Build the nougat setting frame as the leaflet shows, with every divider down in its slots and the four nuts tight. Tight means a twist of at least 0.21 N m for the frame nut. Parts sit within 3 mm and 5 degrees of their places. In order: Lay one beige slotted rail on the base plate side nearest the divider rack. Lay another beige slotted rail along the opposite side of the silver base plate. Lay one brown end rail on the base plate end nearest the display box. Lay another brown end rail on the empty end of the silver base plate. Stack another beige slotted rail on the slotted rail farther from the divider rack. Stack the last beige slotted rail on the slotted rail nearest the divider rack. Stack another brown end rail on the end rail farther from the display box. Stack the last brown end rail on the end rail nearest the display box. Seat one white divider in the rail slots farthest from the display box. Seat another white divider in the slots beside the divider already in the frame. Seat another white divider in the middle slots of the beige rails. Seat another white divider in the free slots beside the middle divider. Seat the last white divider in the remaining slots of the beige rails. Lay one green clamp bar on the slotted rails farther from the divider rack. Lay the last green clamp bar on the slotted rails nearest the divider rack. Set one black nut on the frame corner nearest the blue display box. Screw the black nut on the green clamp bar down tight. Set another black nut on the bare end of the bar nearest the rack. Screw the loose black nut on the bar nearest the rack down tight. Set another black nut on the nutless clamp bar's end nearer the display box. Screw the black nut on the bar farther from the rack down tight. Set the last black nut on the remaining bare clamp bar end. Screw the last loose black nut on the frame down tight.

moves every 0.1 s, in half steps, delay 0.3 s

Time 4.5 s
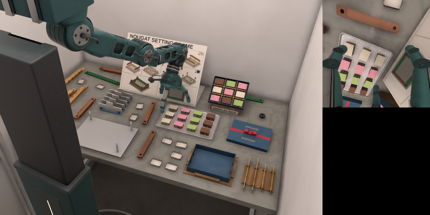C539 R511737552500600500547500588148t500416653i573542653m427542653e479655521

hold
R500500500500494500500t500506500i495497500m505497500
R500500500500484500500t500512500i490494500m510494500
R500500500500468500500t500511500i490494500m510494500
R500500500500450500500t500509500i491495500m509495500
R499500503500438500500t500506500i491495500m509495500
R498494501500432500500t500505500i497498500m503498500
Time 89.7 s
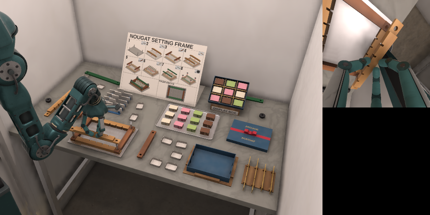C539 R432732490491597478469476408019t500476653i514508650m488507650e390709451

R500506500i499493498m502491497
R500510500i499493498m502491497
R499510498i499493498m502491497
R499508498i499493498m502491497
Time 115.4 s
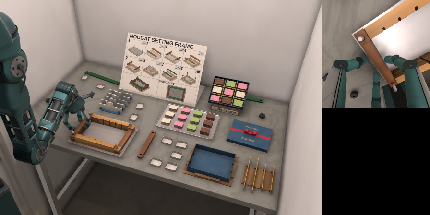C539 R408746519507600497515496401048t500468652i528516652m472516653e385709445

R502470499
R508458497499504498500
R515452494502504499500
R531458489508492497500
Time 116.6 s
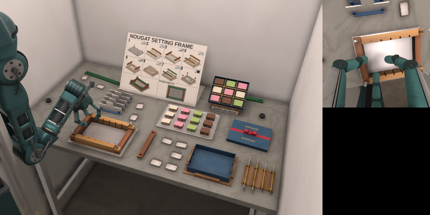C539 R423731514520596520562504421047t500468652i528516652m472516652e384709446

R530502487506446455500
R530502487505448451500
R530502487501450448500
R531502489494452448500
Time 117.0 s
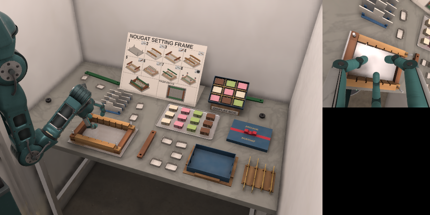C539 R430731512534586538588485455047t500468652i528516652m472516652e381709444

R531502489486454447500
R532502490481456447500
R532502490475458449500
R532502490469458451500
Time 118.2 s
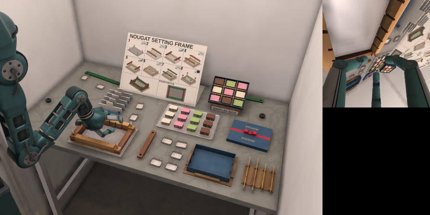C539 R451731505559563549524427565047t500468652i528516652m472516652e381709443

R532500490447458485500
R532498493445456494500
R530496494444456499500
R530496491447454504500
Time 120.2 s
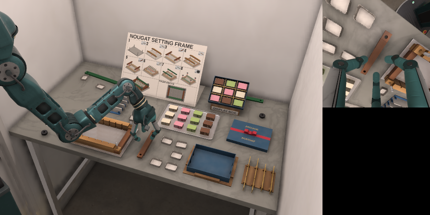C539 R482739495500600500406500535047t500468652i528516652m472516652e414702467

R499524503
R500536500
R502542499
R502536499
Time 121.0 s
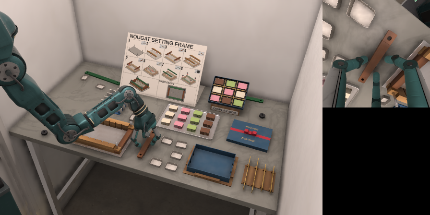C539 R482749495500600500406500535047t500468652i528516652m472516652e412703466

hold
hold
hold
Rt500505500i496498500m504498500
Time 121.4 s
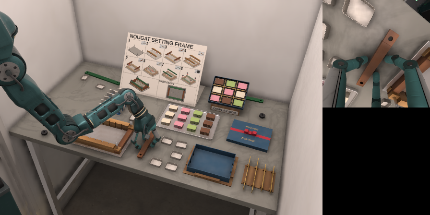C539 R482751496500600500406500535047t500468652i528516652m472516652e411703465

Rt500511500i491495500m509495500
Rt500511500i490494500m509495500
Rt500504500i496498500m504498500
Rt500503498i496498498m504498498
Rt500508496i491495495m509495495
Rt500512494i487492493m513493493
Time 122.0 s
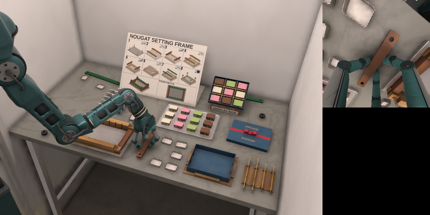C539 R482751496500600500406500535031t500476653i521512653m479512652e411703465

Ri489494495m510494495
R500494500t500513495i490494495m510494496
R500482500m507496497
R498468501i493496497
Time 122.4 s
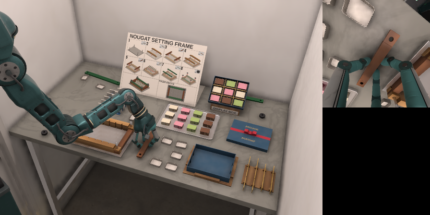C539 R482751496500600500406500535023t500475652i515509650m485509649e411703465

R494454502
R485450503i496497498m504497498
R473452506
R455458509
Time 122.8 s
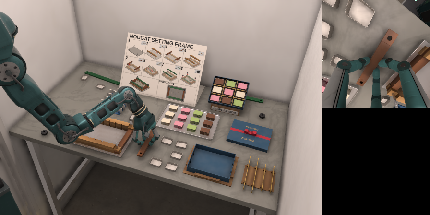C539 R482747496500600500406500535020t500474653i512507648m487507648e412703466

R440466511i497497498m503496498
R430476514i497496498m503496498
R426482516i497496498m503496498
R437490514i497496498m503496498
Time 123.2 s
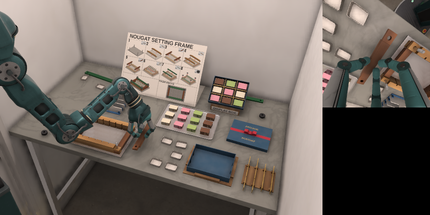C539 R474737497500600500406500535019t500474653i512507649m487507649e408704466

R455498509i494497497m506497497
R476500504
hold
hold
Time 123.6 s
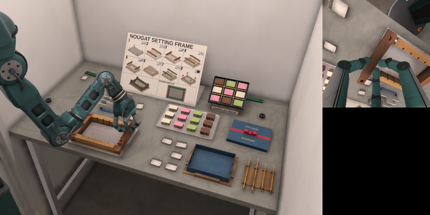C539 R460733500501600500406500535019t500475653i512507649m487507649e402706464

hold
R500502500503500512500
R500504500508502523500
R503506501508502519500
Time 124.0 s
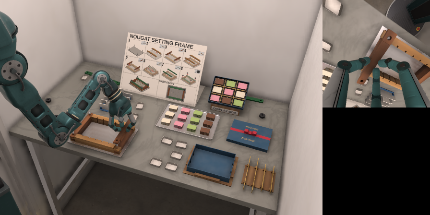C539 R458733500500600500406500535019t500475653i512507649m487507649e401706464

R503506501504500509500
R499508498
R499508498
R499510498
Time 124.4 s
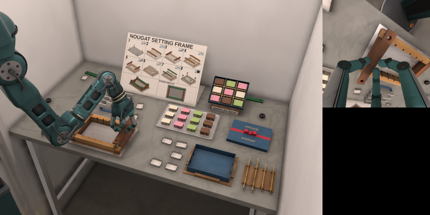C539 R458734501488599505408487536019t500475653i512507649m487507649e405705465

R500510500
hold
hold
hold
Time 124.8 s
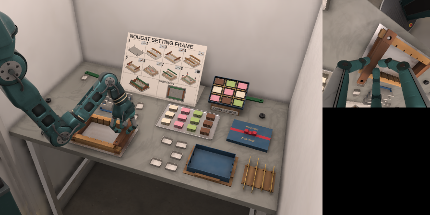C539 R458736500487599505408487536019t500475653i512507649m487507649e404705464

R503508501502500503500
R504518499
R504522499502500503500
R504520499501500504500
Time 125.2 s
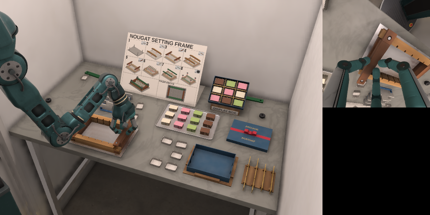C539 R458737500487599505408486536019t500475653i512507649m488507649e404705464

R506518501
R506516501
R504510499
hold
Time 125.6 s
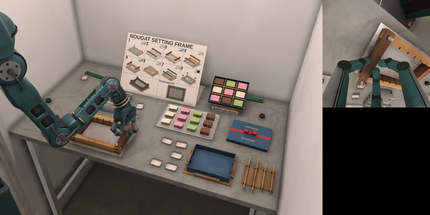C539 R458741500484598506408483535019t500475653i512507649m488507649e405705464

hold
R503500501500500500500
hold
hold
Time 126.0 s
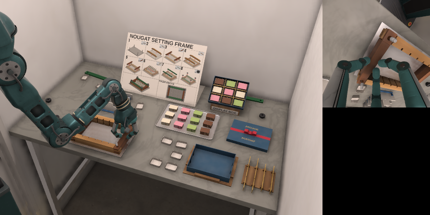C539 R458743501483598506408482535019t500475653i512507649m488507649e404706464

hold
Rt500513495i495497497m504497497
Rt500507497i502501500m498501500
Rt500498499i511506503m489506503
Rt500494500i515509504m485509504
Rt500492500i515509503m485508503
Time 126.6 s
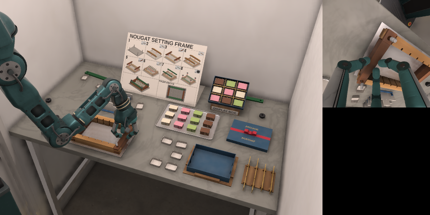C539 R458743501483598506408482535019t500475653i512507649m488507649e404706464

Rt500495500i509505501m492505501
Ri503502500m497502500
hold
R500496500m501500500
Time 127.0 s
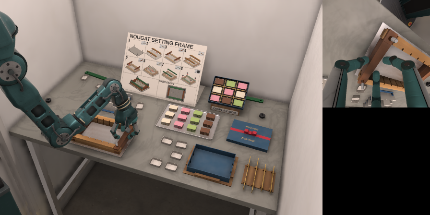C539 R459743501483598506408482535046t500468652i527516652m473516652e404706464

R502482499
R500470500
R497464507
R490464521499498498500
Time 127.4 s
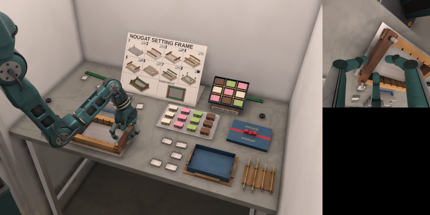C539 R459742501483598506408482535049t500468652i529517652m472516652e405705464

R482470541501494497500
R477478562501488494500
R469486579500478493500
R465492591500472490500
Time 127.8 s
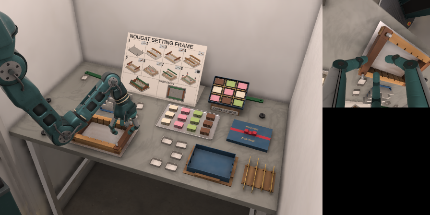C539 R457735504485599506408484534048t500468652i529517652m472516652e406704467

R462496598500468490500
R460498602500466490500
R460500602499466488500
R465502594500468490500
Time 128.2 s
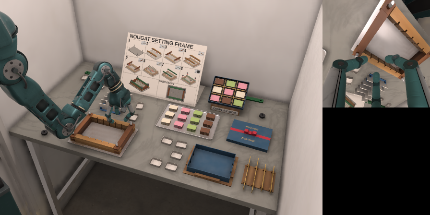C539 R451732521490599504402490518048t500468652i529517652m472516652e405702476

R472502580500474493500
R474504566498480494500
R477508559499486496500
R480512549501490497500
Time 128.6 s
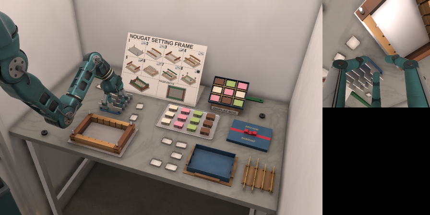C539 R443732542497600501400497494048t500468652i529517652m472516652e402699486

R486516533
R492516517
hold
hold
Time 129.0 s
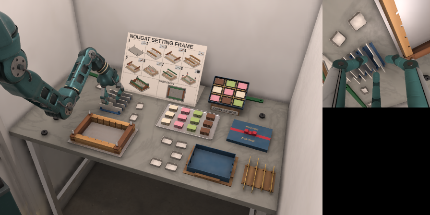C539 R438734554500600499401500484048t500468652i529516652m472516652e401696492

hold
R502502499t500501500i499499500m501499500
R502504499t500506500i494496500m506497500
R499506498t500511500i490494500m510494500
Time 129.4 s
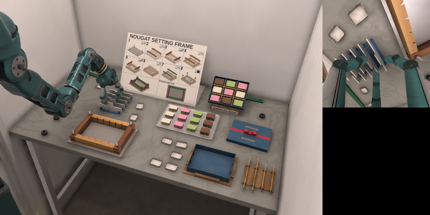C539 R438736555500600500401500484048t500468652i529517652m472516652e401696492

R499506498t500511500i490494500m510494500
R499504498t500503499i495497498m505497498
R501504497t500513494i482490491m517490491
R499506498t500501500i499499500m501500500
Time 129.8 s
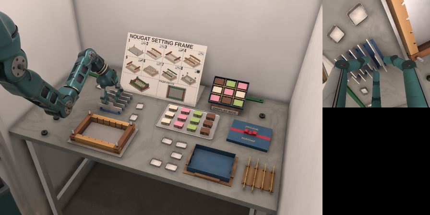C539 R438737555500600500401500484033t500476652i522513653m479512652e401696491

R500506500t500510496i488493494m512493494
R500506500t500495503i506503504m494504504
R502508499t500501500i497498499m502499499
R502516499t500510496i487493493m512493493
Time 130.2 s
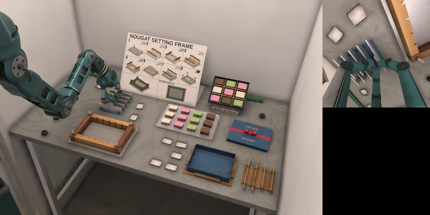C539 R438738555500600500401500484012t500484650i512507649m489507649e400696491

R502522499t500499501i501500501m499500501
R501522497t500494503i509505505m492505505
R499526496500500500500t500490505i511506506m489506506
R500518500i508505504m491505505
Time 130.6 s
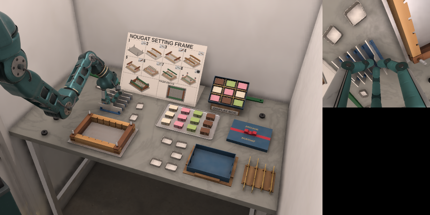C539 R438740555500600500401500484002t500490648i507504648m492504647e400696491

R501504502t500499501i502501501m497502501
Rm501500500
Ri498499499m502499499
hold
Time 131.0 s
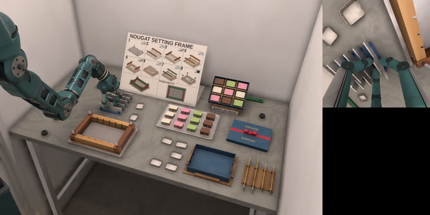C539 R438744554500600500401500484024t500480653i518510653m482510653e400697490

hold
Rt500506500i495497500m505497500
hold
Rt500506500i495497500m505497500
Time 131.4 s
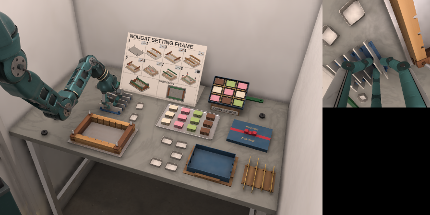C539 R438744554500600500401500484021t500481653i516509653m484509653e400697490

Rt500506499i495497499m505497499
Rt500506500i495497500m505497500
Rt500506500i497498500m505497500
R500492500t500500499i500500499m505497500
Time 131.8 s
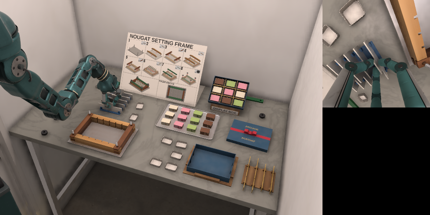C539 R438744554500600500401500484009t500487653i511507653m489507653e400697490

R498480501t500503498i495497497m503498498
R499464503t500506497i490494495m506496496
R499448503t500508496i488493494m508495494
R500444500
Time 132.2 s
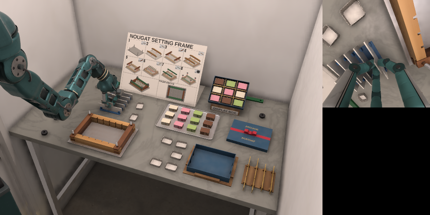C539 R438742554500600500401500484004t500491653i511506653m492504654e400697490

R499454498
R501472497
hold
R500498500
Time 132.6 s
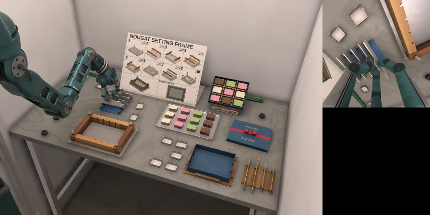C539 R438732555500600501401500484001t500492652i510506653m493504652e401695492

hold
hold
R500496500
R500482500e500482500
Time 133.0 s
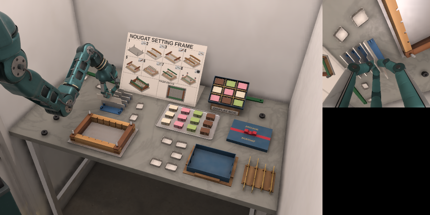C539 R438729554500600500401500484001t500492652i510506653m493504652e401695493

R500466500e500464500
R500454500e500454500
R500454500e501456502
R500458500e500458500
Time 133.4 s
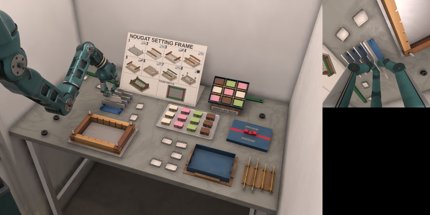C539 R438725555500600500401500484001t500492652i510506653m493504652e401691493

R500472500e501466497
hold
hold
hold
